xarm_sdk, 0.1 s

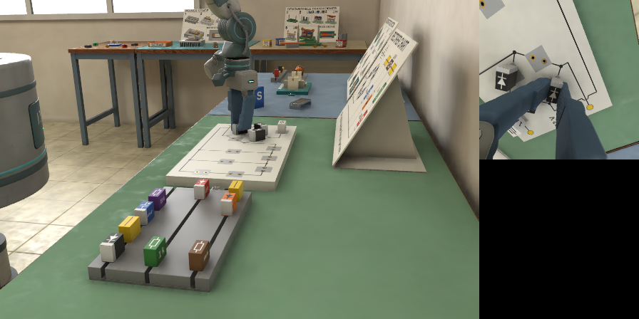R 639 64 37, -1 1 -100, -21 98 1, 17. Base. Camera 221 -1076 356, 33 89 -32, 94 -35 -2
arm.set_servo_cartesian([638.6, 64.1, 37.1, 179.5, -0.2, -167.6])
arm.set_gripper_position(157)
base.move(0.0, 0.0, 0.0)

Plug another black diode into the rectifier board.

arm.set_servo_cartesian([638.7, 64.6, 36.6, 179.5, -0.3, -167.5])
arm.set_gripper_position(299)
base.move(0.0, -0.1, 0.0)
